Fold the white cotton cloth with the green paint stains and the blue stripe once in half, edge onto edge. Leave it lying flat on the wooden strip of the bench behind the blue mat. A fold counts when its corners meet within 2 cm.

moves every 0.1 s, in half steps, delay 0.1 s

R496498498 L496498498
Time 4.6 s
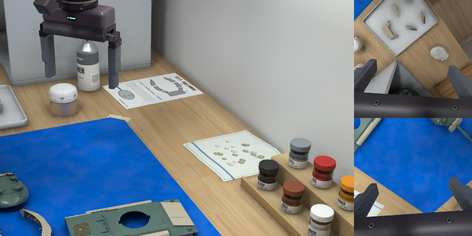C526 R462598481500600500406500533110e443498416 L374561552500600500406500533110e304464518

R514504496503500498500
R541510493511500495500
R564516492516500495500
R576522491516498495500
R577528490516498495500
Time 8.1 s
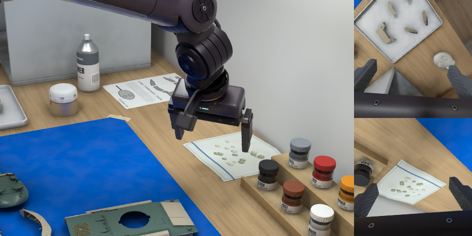C526 R520623477513591540405500531110e445534417 L374582552500600500406500533110e305484519

Re498516497 L496540498e507546500
Re497518495 L497538499e506544498
Re497522495 L497536499e506544498
R492498495e498524497 L497532499e506542498
Re498524497 L496530498e505540497
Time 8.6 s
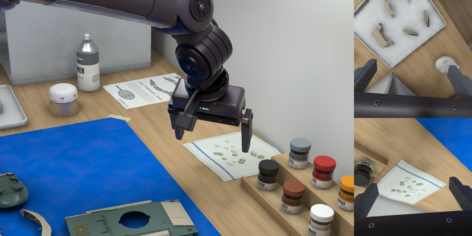C526 R520623477513591540405500531110e445536415 L374593552500600500406500533110e305495519

R493498497e499520498 L496526498e506534498
Re500518500 L496522498e506530498
L497516499e507524500
L497512499e507520500
L499508498e507514500
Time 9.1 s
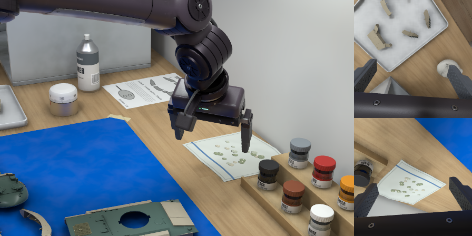C526 R520623477513591540405500531110e444540415 L374600552500600500406500533110e304503518

hold
hold
hold
R501508504502498499460
R508514512503498498460
R512518511503498498460 L497500499
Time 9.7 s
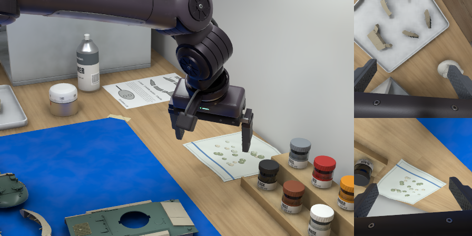C526 R520624478513591540405500531110e444542415 L374600552500600500406500533110e305504518

R513520508504498499500
R511522510506498498500
R509522513505498497460
R509526513505498497460
R508532512505496497460
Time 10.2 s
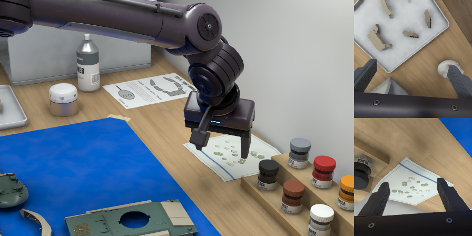C526 R525631481513589544404500529066e446545422 L374601552500600500406500533110e304504518

R505536508506496498473
R503534505506498498500
R498532501
R497526499
R494520499
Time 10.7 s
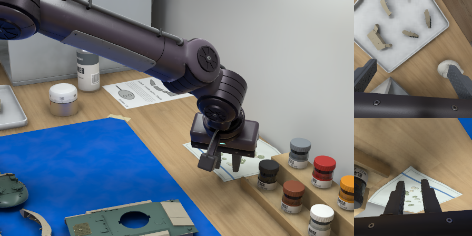C526 R528641484513587548404500527024e447548428 L375601552500600500406500533110e304504518

R493512497
hold
hold
hold
R495506496
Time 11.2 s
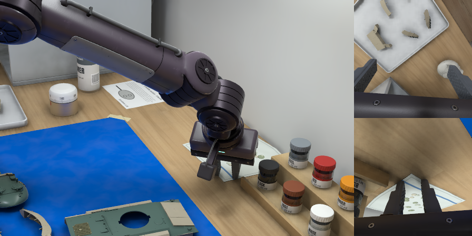C526 R528644484513586549404500527024e448549430 L374601552500600500406500533110e305504518

R493508497
Re502502513
hold
hold
hold
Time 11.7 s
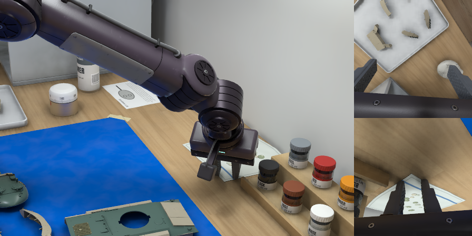C526 R528644484513586549404500527024e448549431 L374601552500600500406500533110e305504518

R492508495502500499496
R492506495503500498492
R492506495504500499500
R492506495504500499490
R494506494504500499500
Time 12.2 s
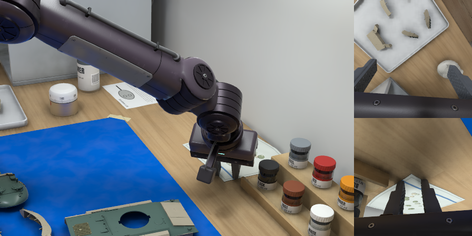C526 R528644484514585551404500526021e448549430 L374601552500600500406500533110e305504518

R494506494504500499493
R494506494502502499493
R491506494502502499495
hold
R494504494499498498500
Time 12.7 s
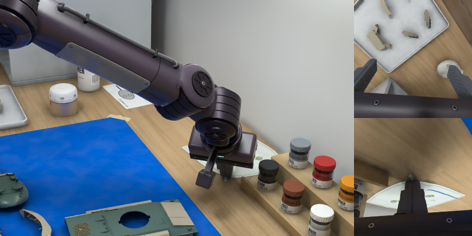C526 R528644485516582555404501527000e447550427 L374601552500600500406500533110e305504518

R497490502492490491500
R501474509484482482500
R504464517482478476500e500460526
R503464515481478474500
R502468518481478474500
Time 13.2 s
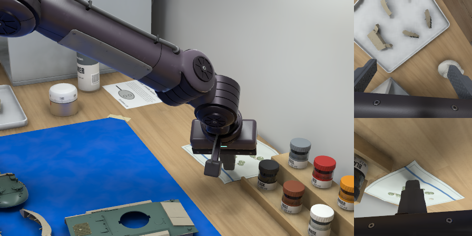C526 R529641487519584550402514514000e447545429 L375601552500600500406500533110e305504518

R503476519481478474500
R503484522480478477500
R502488525480480477500
R501488523479480475500
R496490519480482477500
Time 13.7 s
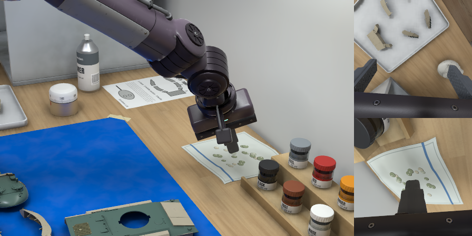C526 R531635493530587539408537490000e446536439 L375601552500600500406500533110e304504518

R495492510488488486500
hold
hold
hold
hold
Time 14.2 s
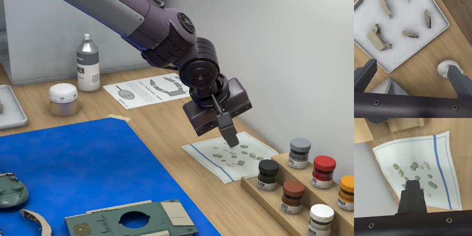C526 R531635496536587534414545477000e445533443 L374601552500600500406500533110e304504518

R496496501
R492488491503506505500
R482474473507518514500
R475466462510524522540
R471466459511526524540
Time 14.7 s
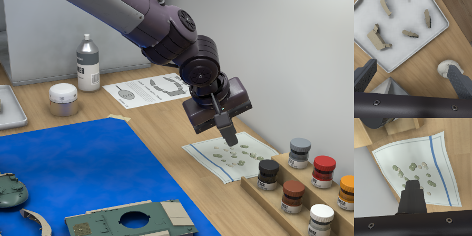C526 R530632494534588534410541484000e445531440 L375601553500600500406500533110e304504518

R472472456511528524540
R473474458511528524540
R472480456511526524540e494492466
R470484455511526524540e493494467
R471486452511526524540e491496465
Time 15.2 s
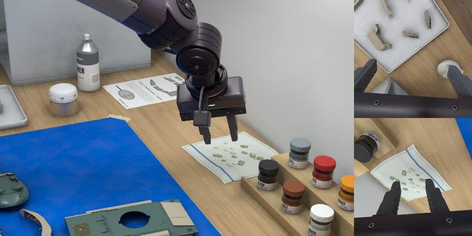C526 R523625483522590537403519512045e443526427 L374601552500600500406500533110e304504518

R469492453511526524540
R476496463508520519536
R486498483504508509500
hold
R496498501500500500500
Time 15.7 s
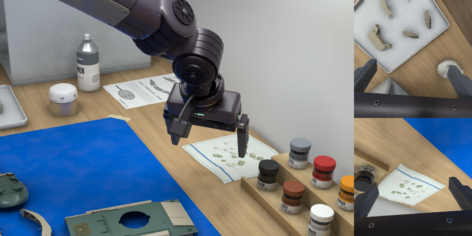C526 R518624473514590540405500531110e441525419 L374600552500600500406500533110e305504518

hold
hold
hold
hold
R496494498
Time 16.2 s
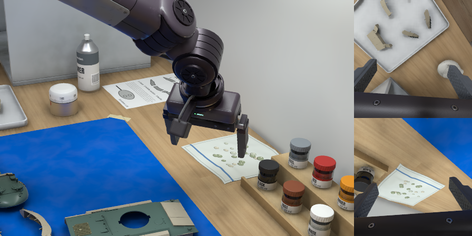C526 R518624473513591540405500531110e441525419 L374601552500600500406500533110e305504518

R495492496
hold
hold
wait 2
R498498497
R501496494501502497500
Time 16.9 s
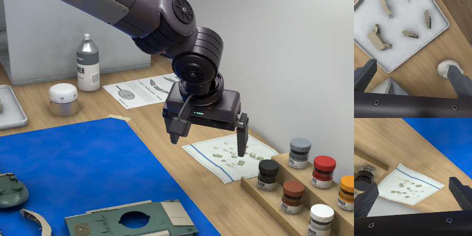C526 R518623473513590540405500531110e440525419 L374601552500600500406500533110e305504518

R505492490501504497500e502512492
R510490486502504496500e503518486
R514492481502506496500e503520486
R513494480501506494500e503522483
R513496480501506494500e502524482
